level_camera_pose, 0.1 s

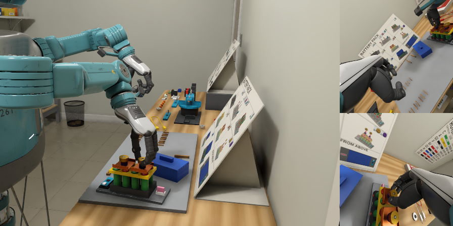R -62 330 708, -1 100 0, 66 0 -75, 17, tips 14 29 124, 24 61 125, 6 62 125. L -103 244 1054, -1 100 1, -92 -1 39, 12, tips 18 -28 107, 18 -66 108, 6 -44 74. Camera 442, 1 28 96, 100 -2 0
R485583427499600500566500425017t500500500i500500500m500500500 L474561514499600501408499539012t500500500i500500500m500500500

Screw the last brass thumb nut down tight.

R485582427499600499540500408003t501503500i500499500m500498500 Li500501500
